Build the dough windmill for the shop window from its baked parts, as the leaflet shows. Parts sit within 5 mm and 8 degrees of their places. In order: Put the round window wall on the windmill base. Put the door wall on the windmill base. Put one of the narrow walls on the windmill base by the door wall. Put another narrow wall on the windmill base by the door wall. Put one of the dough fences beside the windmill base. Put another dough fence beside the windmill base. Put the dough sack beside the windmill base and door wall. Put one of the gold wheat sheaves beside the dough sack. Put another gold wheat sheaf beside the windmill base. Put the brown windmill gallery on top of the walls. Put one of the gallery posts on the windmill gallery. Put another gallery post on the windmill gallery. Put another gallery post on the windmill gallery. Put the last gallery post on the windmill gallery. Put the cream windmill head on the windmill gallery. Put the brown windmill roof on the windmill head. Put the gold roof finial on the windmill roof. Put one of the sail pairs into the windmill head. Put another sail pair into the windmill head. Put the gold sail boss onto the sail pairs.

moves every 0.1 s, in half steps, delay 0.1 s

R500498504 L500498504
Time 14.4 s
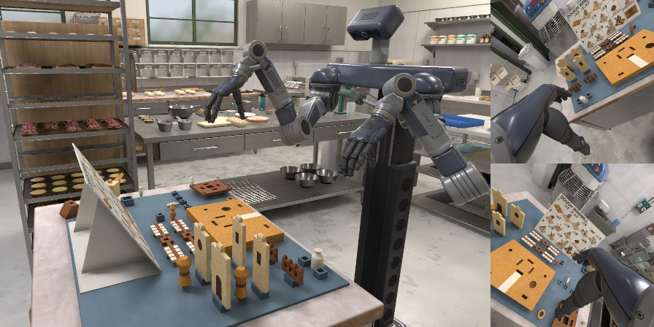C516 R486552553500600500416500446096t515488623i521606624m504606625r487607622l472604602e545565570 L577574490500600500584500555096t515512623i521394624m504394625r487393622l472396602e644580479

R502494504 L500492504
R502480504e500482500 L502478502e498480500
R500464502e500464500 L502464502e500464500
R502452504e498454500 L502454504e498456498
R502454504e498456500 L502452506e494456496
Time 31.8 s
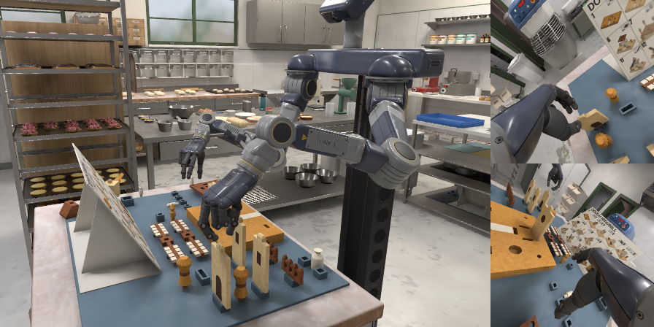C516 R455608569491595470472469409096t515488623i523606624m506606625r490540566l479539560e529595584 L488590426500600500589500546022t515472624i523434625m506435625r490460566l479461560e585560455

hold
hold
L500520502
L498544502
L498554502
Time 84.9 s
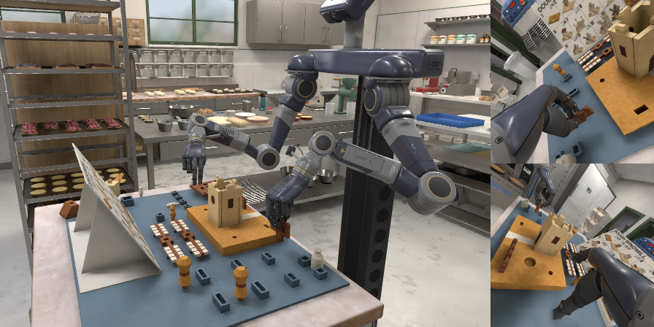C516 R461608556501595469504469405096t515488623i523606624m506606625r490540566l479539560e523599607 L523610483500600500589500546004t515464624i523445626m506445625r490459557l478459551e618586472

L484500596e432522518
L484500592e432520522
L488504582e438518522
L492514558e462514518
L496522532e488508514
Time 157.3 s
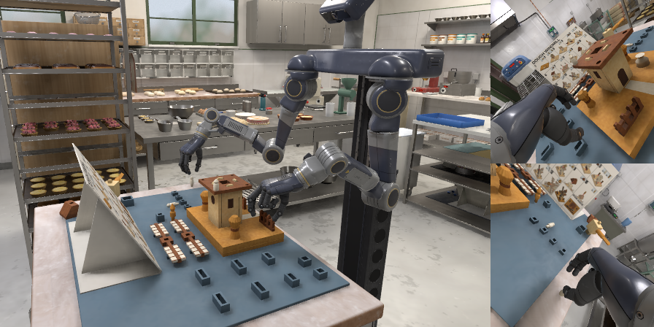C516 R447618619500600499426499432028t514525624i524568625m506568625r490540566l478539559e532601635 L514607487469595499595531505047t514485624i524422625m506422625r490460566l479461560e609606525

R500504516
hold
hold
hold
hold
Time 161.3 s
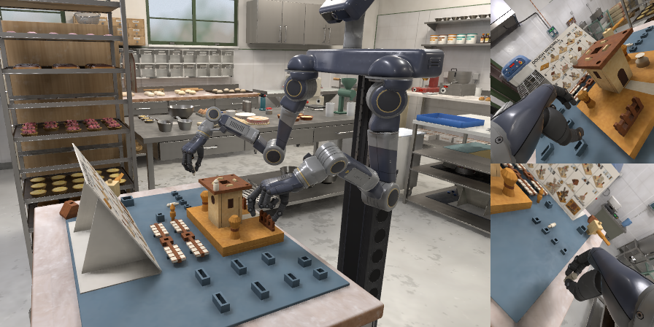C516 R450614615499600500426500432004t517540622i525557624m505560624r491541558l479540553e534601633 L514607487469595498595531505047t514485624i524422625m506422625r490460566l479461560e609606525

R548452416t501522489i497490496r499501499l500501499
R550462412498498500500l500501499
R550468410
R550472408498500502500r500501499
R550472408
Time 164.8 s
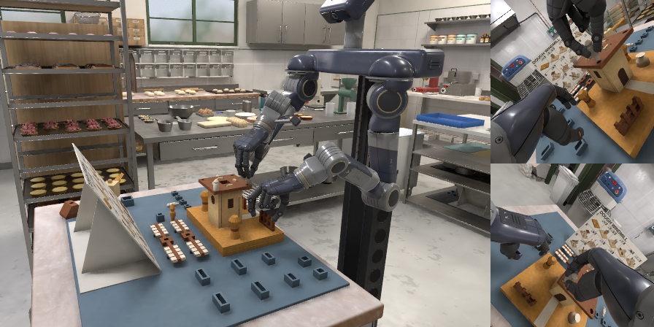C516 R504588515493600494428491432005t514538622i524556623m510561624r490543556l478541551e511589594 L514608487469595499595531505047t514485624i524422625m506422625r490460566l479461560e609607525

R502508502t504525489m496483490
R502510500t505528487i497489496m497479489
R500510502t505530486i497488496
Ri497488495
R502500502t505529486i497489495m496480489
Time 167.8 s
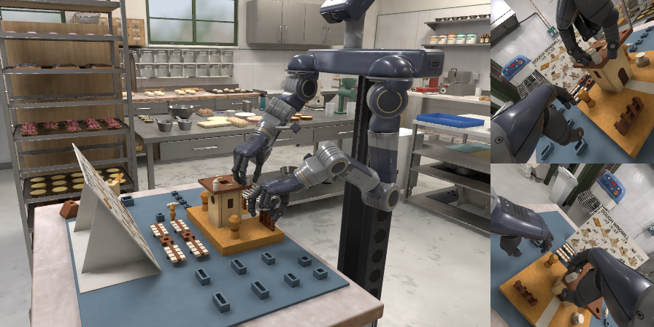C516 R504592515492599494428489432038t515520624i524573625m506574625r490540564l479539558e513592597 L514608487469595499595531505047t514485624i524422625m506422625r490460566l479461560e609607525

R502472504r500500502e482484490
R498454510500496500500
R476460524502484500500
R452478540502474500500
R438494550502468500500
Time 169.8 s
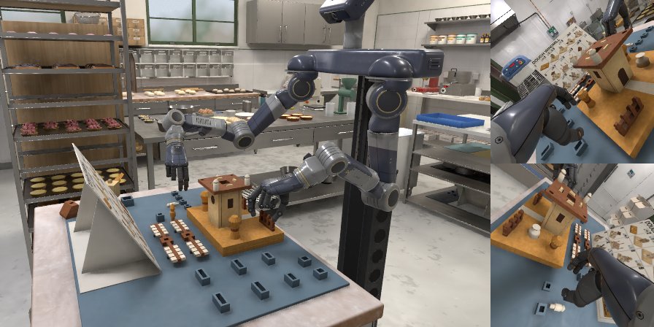C516 R445614558500600498528498404038t515520624i524573625m506574625r490540566l478539560e498581622 L514607487469595499595531505047t514485624i524422625m506422625r490460566l479461560e609607525

R454548534504474500500
R468534526502482500500
R486518514502490502500
hold
hold
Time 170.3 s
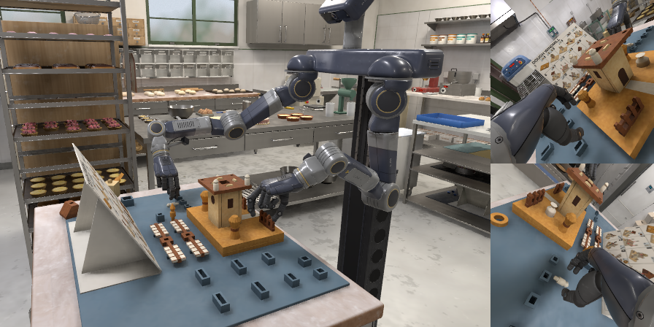C516 R435623565500600500545500411038t515520624i524573625m506574625r490540566l478539560e490570616 L514608487469595499595531505047t514485624i524422625m506422625r490460566l479461560e609607525

hold
hold
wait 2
R502498498
hold
R504498500
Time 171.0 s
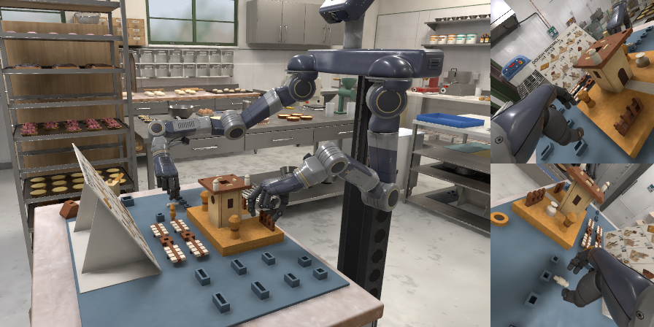C516 R435623565500600500545500411038t515520624i524573625m506574625r490540566l478539560e490570616 L514608487469595499595531505047t514485624i524422625m506422625r490460566l479461560e609607525

hold
hold
R502518498
R500536498
R500538498
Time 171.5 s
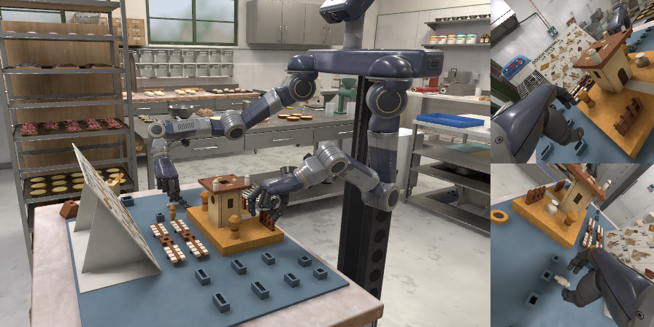C516 R435627564500600500545500411038t515520624i524573625m506574625r490540566l478539560e490570615 L514607487469595499595531505047t514485624i524422625m506422625r490460566l479461560e609607525

R502526500
R504514500
hold
hold
hold
Rt500504500i500496500m501496500
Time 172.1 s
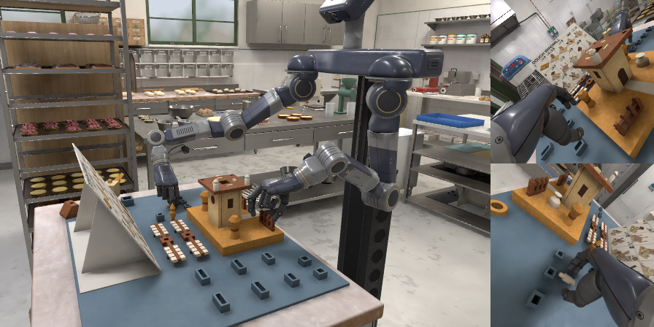C516 R435632564500600500545500411038t515520624i524573625m506574625r490540566l478539560e490570613 L514607487469595499595531505047t514485624i524422625m506422625r490460566l479461560e609607525

Rt500512500i500489500m501488500
Rt500512500i500489500m500488500
Rt500511500i500489500m500489500
Rt501509497i499495498m499496498r500500499l501501499
Rt500501500i500497500m500497500r500499500l501500500
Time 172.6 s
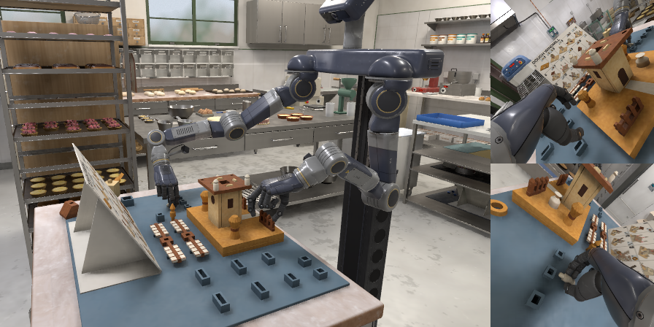C516 R435632564500600500545500411013t515533625i524561625m506560625r490540566l478539560e490570613 L514608487469595499595531505047t514485624i524422625m506422625r490460566l479461560e609607525

Rt501509497i499495499m500495498r500500499l500500499
Rt502521493i498489497m500489496r500500497l500500498
Rt504533484i497484493m499485492
Rt503528487i497486494m499487493r500500497l501501497
R504496500t503525489i498487495m499487494r500500497
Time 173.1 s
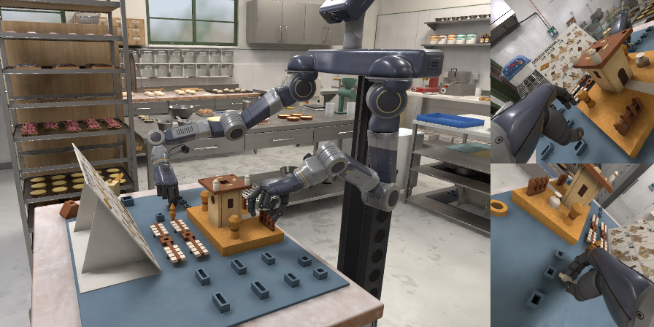C516 R435632564500600500545500411008t515536623i524559625m507559625r490540563l479539557e490570613 L514608487469595499595531505047t514485624i524422625m506422625r490460566l479461560e609607525

R504486500498500500500t502521492i498489496m499489495l501501498
R502474500t502519493i498490497m498490496r500500497l500500498
R502470500t502517494i498492497m498491496l500500498
R504472500t502514495i499493497m499493497r500501497l500500498
R504484502t501512496i499493498l500501498
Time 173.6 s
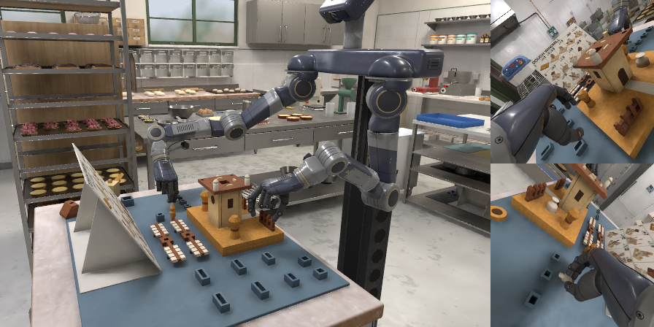C516 R435627564500600499545499411009t515535624i523559625m506559625r490540559l479540554e490570614 L514607487469595499595531505047t514485624i524422625m506422625r490460566l479461560e609607525

Ri499494498m500494497r500501498l500501498
Rt501513496i499493498
Rr499501499l500501499
R504496500500498500500
R514492508500490500500
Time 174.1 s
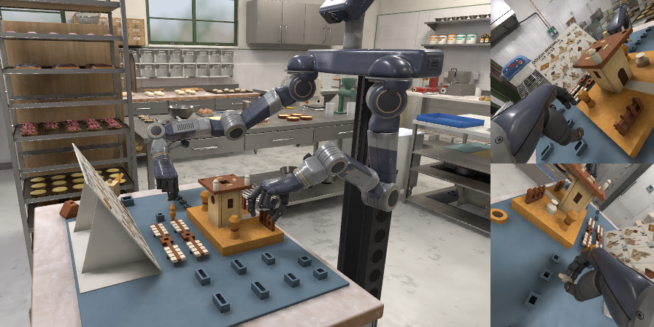C516 R435626564500600499545499411009t515534624i524559625m506559625r490542557l478542551e490570615 L514608487469595499595531505047t514485624i524422625m506422625r490460566l479461560e609607525

R524488516500482500500i499494498r500501499
R534484526502474500500
R540480530502468500500e504502524
R544484532500466500500
R546488534500464500500
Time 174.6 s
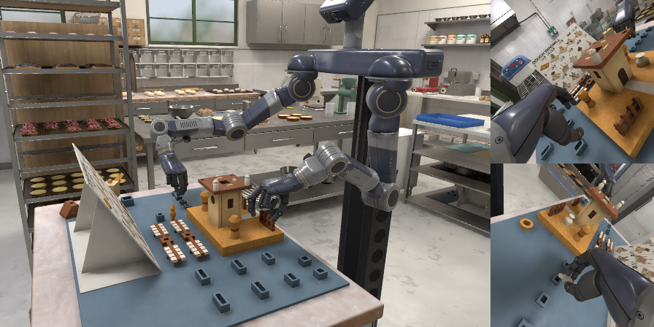C516 R442622570500600500563500423009t515534624i524559625m506559625r490543556l478542551e491571619 L514607487469595499595531505047t514485624i524422625m506422625r490460566l479461560e609607525

R544496534500464500500
R544504532500464498500
R544512532500464498500
R544518532502464500500
R542522532502466500500
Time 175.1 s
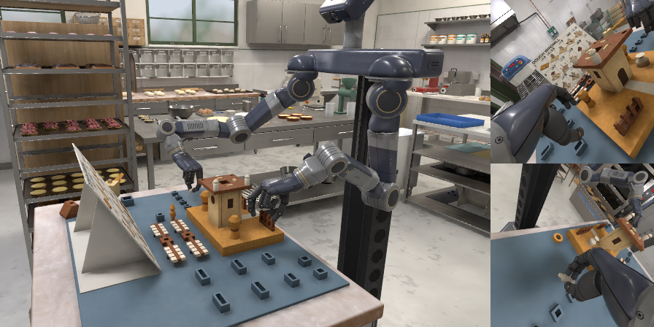C516 R454623579500600499586500449009t515534624i524559625m506559625r490543556l478542551e495576625 L514608487469595499595531505047t514485624i524422625m506422625r490460566l479461560e609607525

R538524530500470498500e510508520
R528528520500478498500e504498520
R518532512500488500500
R508520506500494500500
R504506502
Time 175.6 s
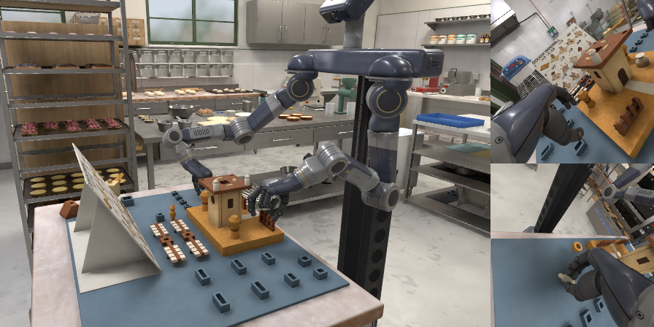C516 R461631585500600499595500468009t515534624i524559625m506559625r490543556l478542551e498579630 L514607487469595499595531505047t514485624i524422625m506422625r490460566l479461560e609606525

hold
hold
Rt500506498i499497499m500497499 L492492494500502494500
Rt500499500i500499500m500499500 L478484488500500486500
Rt500499500i500502500m500502500 L464476484500500478500
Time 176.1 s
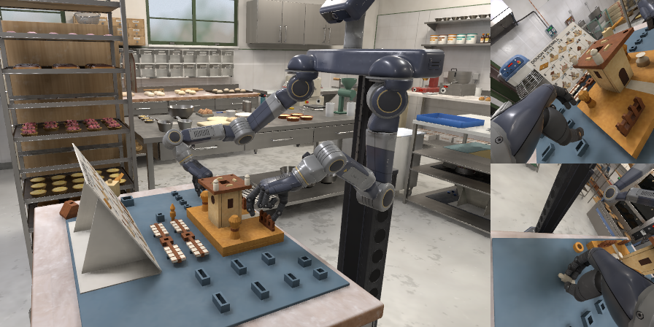C516 R461631585500600500595500468010t515534624i524559625m506559625r490543556l478542551e498579630 L513606486472596499596528504047t514485624i524422625m506422625r490460566l479461560e605607526

R500496500500502500500t500498500i500503500m500503500 L458470482502500474500
R502474500500504500500t500497500i500504500m500504500e492486512 L460468480502500474500
R504454500500510500500t500493500i500508500m500508500r500499502l500499501e488474526 L464470480500500476500
R504464500500522500500t500489500i500512500m500511500r500497503l500500503e496482530 L472474484500500480500
R504486500500532500500m500509500r500498506l500499504e508502524 L480480488500500486500
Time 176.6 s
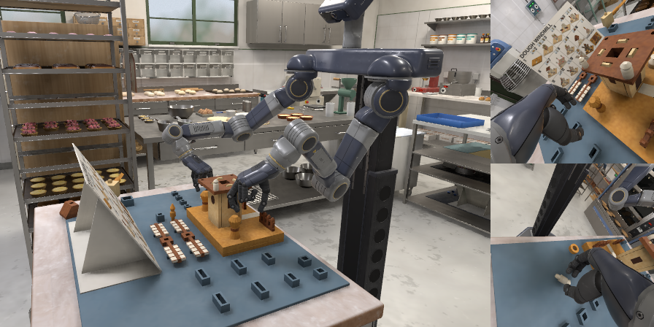C516 R461625585500600500593500463023t514527624i524566625m506566625r490542557l478541552e497576633 L503599481495600500600505504047t514485624i524422625m506422625r490460566l479461560e569598527

R504498500500536500500r500499504l501497504e518514518 L490488494500500492500
R504498500500538500500m500502500r500500503l501498505
R502498500500538500500r500500502
R502500500500538500500r500500502
R504498500500538500500r500500502l500500502
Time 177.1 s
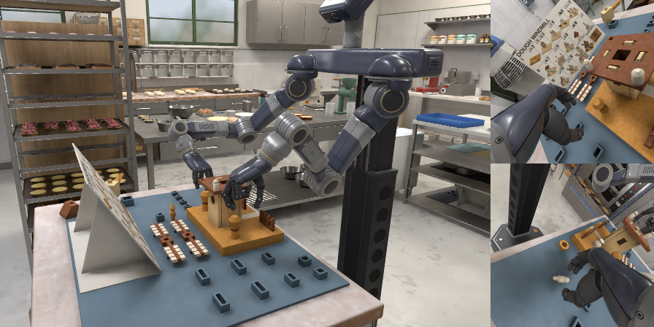C516 R461625585500600500574500433038t514520624i524574625m506573625r490540563l479539558e502579639 L501598480500600500600500504047t514485624i524422625m506422625r490460566l479461560e562594526

R504498500500538500500r500500502
R502498500498538500500r500500502
R502498500498536500500
R504498500500536500500
R502498500500538502500e530520510
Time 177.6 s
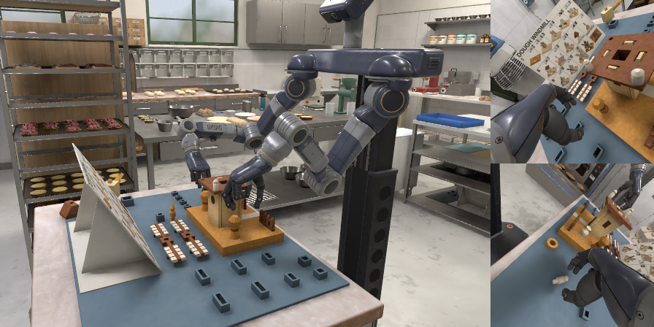C516 R461625585500600500546499411038t514520624i524574625m506573625r490540566l478539560e510586642 L501598480500600500600500504047t514485624i524422625m506422625r490460566l479461560e562594526

R502498500500538502500
R504498500500538500500
R504500498500538500500
R502500498500536500500
R502498500500536500500
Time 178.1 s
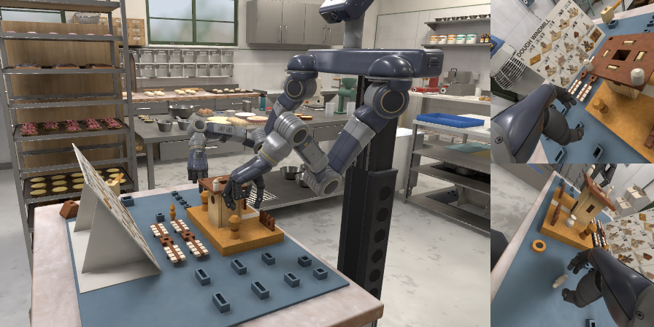C516 R461625585500600500511500401038t514520624i524574625m506573625r490540566l478539560e520592643 L501598480500600500600500504047t514485624i524422625m506422625r490460566l479461560e562594526

R502498500500538500500
R504498500500538500500
R504498500500538500500
R502498500500538500500
R502498500500536500500
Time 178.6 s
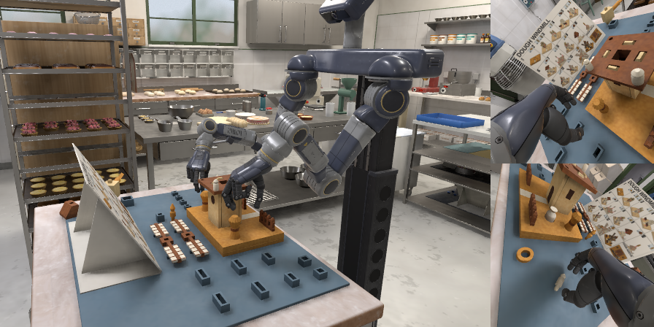C516 R461624585500600499475499403038t514520624i524574625m506573625r490540566l478539560e530598640 L501598480500600500600500504047t514485624i524422625m506422625r490460566l479461560e562594526

R504498500500536500500
R504500500500538502500
R504500500502538502500
R502498498502536500500
R502498498500536500500
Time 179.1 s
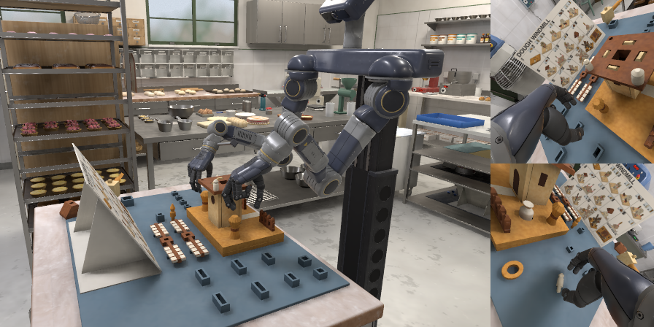C516 R461624585500600500443500418038t514520624i524574625m506573625r490540566l478539560e540603634 L501598480500600500600500504047t514485624i524422625m506422625r490460566l479461560e562594526

R502498500500538500500
R504498500500538500500
R504498500500538500500
R502498500500538500500
R502498500500536500500
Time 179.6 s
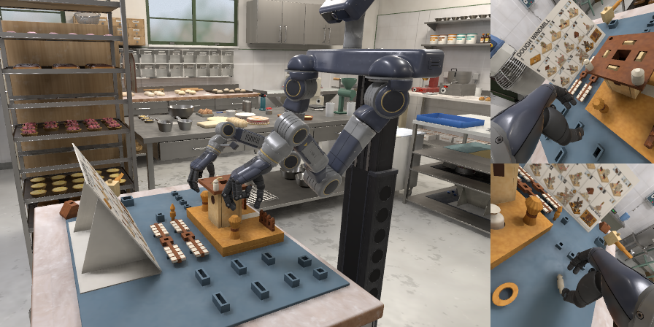C516 R461624585500600499417500444038t514520624i524574625m506573625r490540566l478539560e547605627 L501598480500600500600500504047t514485624i524422625m506422625r490460566l479461560e562594526

R502500500500536500500
R502500500500538500500
R502498500500538500500
R504498500500538500500
R504500500502538500500
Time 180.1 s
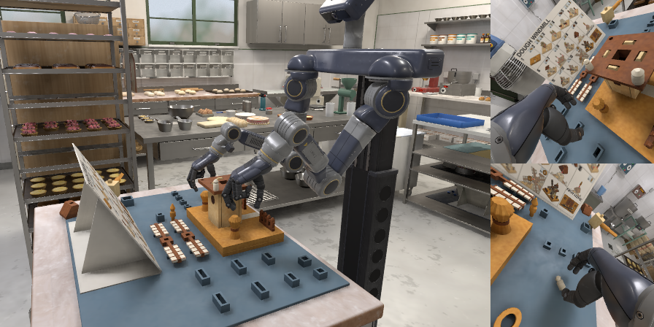C516 R461624585500600499403500477038t514520624i524574625m506573625r490540566l478539560e550606623 L501598480500600500600500504047t514485624i524422625m506422625r490460566l479461560e562594526

R502500500502536500500
R502498500500536500500
R502498500500538500500
R502498500500538500500
R502498500500534500500
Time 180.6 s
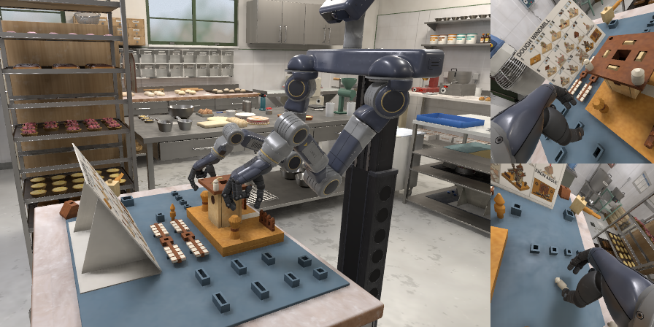C516 R461624585500600499401500512038t514520624i524574625m506573625r490540566l478539560e547606623 L501598480500600500600500504047t514485624i524422625m506422625r490460566l479461560e562594526

R502500500500528500500
R502500500500520500500e476494508
R502498500500510500500
R502498502500504500500
hold
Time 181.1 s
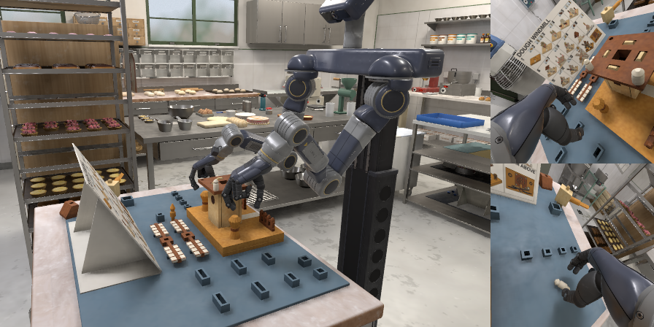C516 R461624585500600499405500531038t514520624i524574625m506573625r490540566l478539560e542605624 L501598480500600500600500504047t514485624i524422625m506422625r490460566l479461560e562594526

hold
R508518496500502500500
R514536492502504500500
R510538494
R504530498
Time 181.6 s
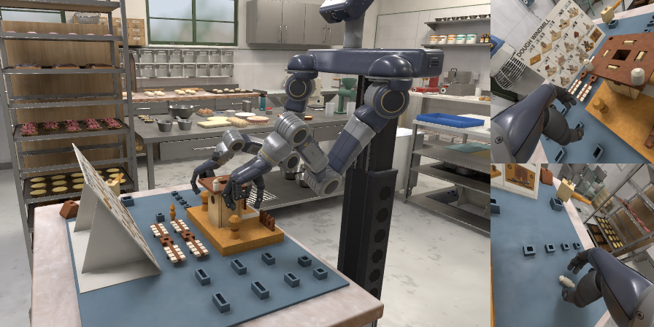C516 R463629584500600500406500533038t514520624i524574625m506573625r490540566l478539560e544605623 L501598480500600500600500504047t514485624i524422625m506422625r490460566l479461560e562594526

R502516502
R502504502
hold
Rt501500500
Rt500504500i500496500m500496500
Rt500512500i500488500m500488500
Ri500488500
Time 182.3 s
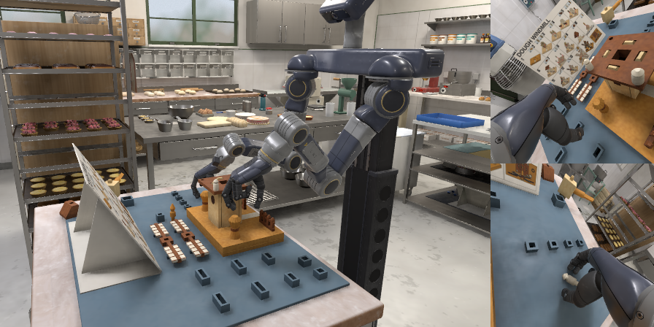C516 R463632584500600500406500533038t515520624i524573625m506573625r490540566l478539560e547606623 L501598480500600500600500504047t514485624i524422625m506422625r490460566l479461560e562594526

Rt500512500i500489500m500490500
Rt500504500
Rt500504500
Rt501505498i499498499m500498499
Rt502515495i498494497m499494497r500501498l501500498
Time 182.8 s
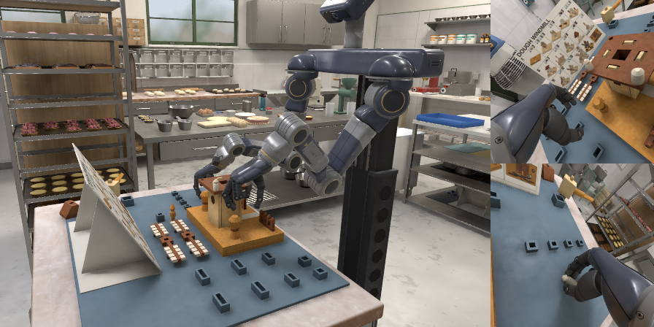C516 R463632584500600500406500533014t515530625i524559626m506559625r490540566l478539560e547606623 L501598480500600500600500504047t514485624i524422625m506422625r490460566l479461560e562594526

Rt502522492i498491496m499491495r500500497
Ri498490497r500500497l501500497
R502496500t502523491i498488496m500490495r500500497l501500497
R502486500t503524490i498487495m500489495r500500497
R502476500t503523491r500500497l500500498
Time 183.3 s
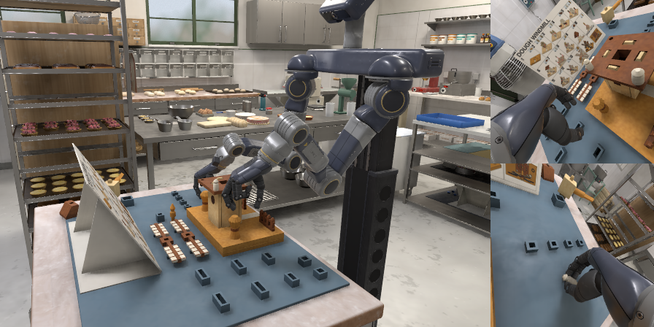C516 R463632584500600500406500533010t515533624i523558625m506558624r490540562l479539557e547606623 L501598480500600500600500504047t514485624i524422625m506422625r490460566l479461560e562594526

R502472500t502522492i498488496m499490496r500500497l500500498
R504474500t502520493i498489496l500500498
R504484500t502518493i499490496m499491496r500501498l500501498
Rt502516494i499491496m499492496r500501498l500501498
Rt501515495i499492497m499493497
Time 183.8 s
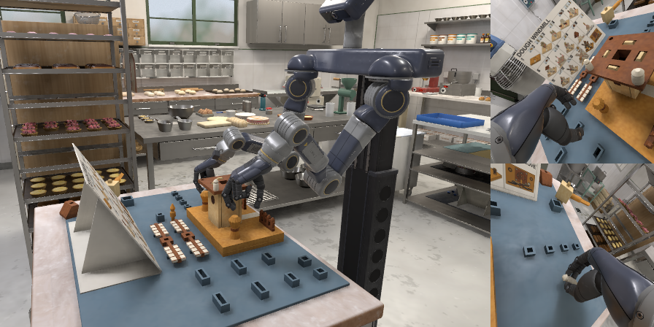C516 R463627584500600500406500533010t515533624i523558625m507559625r490540558l479540553e544605623 L501598480500600500600500504047t514485624i524422625m506422625r490460566l479461560e562594526

Rt501515496i499493498r499501499l500501499
R502496500498500500500t502518494i498492497m500492496l500501499
R502488492492496500500i498491497r500501499
R502478484484494498500t502516495i498492497r500502499l500501499
R504470476476490498500m499493497
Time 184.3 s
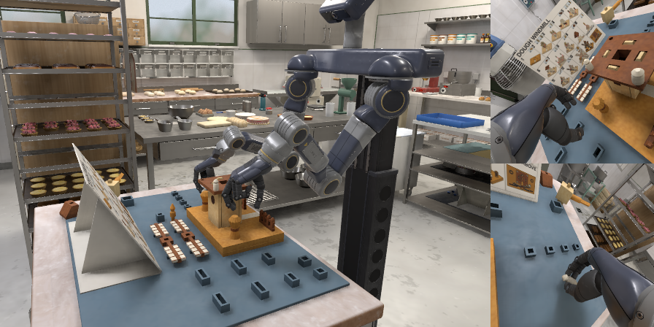C516 R463626583500600498405501532010t515533624i523558625m507559625r490542557l478541552e543605623 L501598480500600500600500504047t514485624i524422625m506422625r490460566l479461560e562594526

R506462468470488498500t501515495
R506458464468488498500i499492497
R504458466466486498500
R504460466466486498500
R504458464466488498500
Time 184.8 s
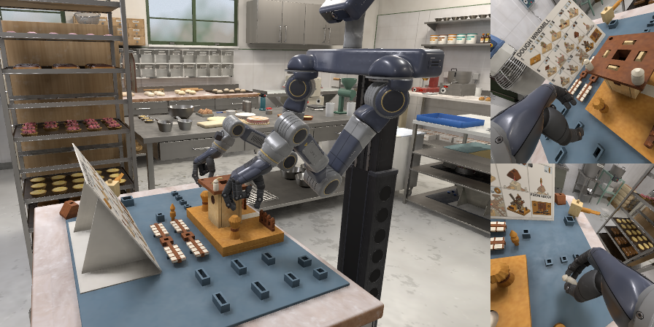C516 R464616574504596471403510520010t514533624i523558625m506559625r490543556l478542551e542605624 L501598480500600500600500504047t514485624i524422625m506422625r490460566l479461560e562594526

R506460464466488498500e486496510
R506460464466486498500e486496510
R504460464466486498500
R504462464466486498500
R504466464468486498500
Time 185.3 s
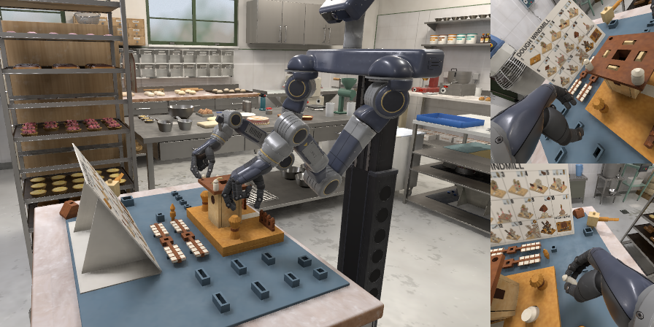C516 R465604563511582443401516503010t514533624i524558625m506559625r490543556l478542551e539604626 L501598480500600500600500504047t514485624i524422625m506422625r490460566l479461560e562594526

R504470464468486498500
R506474462466488498500
R504476462466488498500
R504480462466486496500
R504482462466486498500
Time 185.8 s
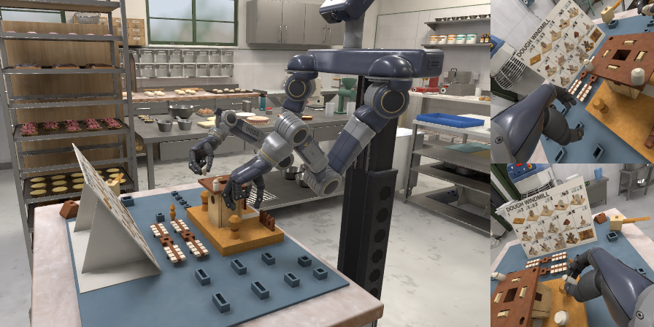C516 R466596551521560423402516486010t514533624i524558625m506559625r490543556l478542551e539604625 L501598480500600500600500504047t514485624i524422625m506422625r490460566l479461560e562594526

R504482462466488498500
R504484462466488498500
R506484460468488498500
R506484460468488498500
R504484460466486498500
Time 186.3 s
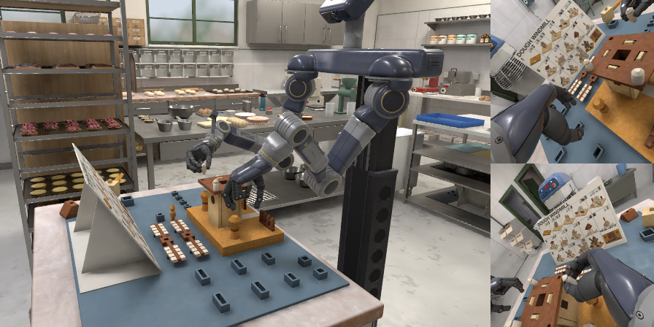C516 R467590540533533412406511469010t514533624i524558625m506559625r490543556l478542551e539605624 L501598480500600500600500504047t514485624i524422625m506422625r490460566l479461560e562594526

R504484462466486498500
R504484462468488498500
R504488466472490498500
R504502476480492498500
R502516486486496498500
